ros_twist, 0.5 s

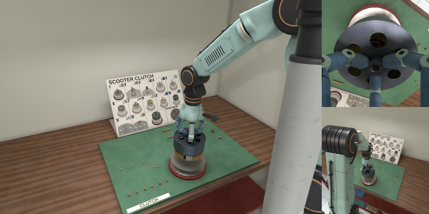R 375 84 167, 0 0 -100, 0 100 0, 23, tips 0 -20 131, 17 10 131, -16 9 131. Base. Camera -172 471 654, 79 -38 -48, -42 -91 1

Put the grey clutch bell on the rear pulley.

twist: {linear: {x: 0.000, y: -0.002, z: -0.044}, angular: {x: 0.00, y: 0.00, z: 0.00}}
gripper: {position: 0.008}
thumb: {thumb_x: 0.000, thumb_y: 0.000, thumb_z: 0.000}
index: {index_x: 0.000, index_y: 0.000, index_z: 0.000}
middle: {middle_x: 0.000, middle_y: 0.000, middle_z: 0.000}
cmd_vel: {linear: {x: 0.000, y: 0.000}, angular: {z: 0.000}}
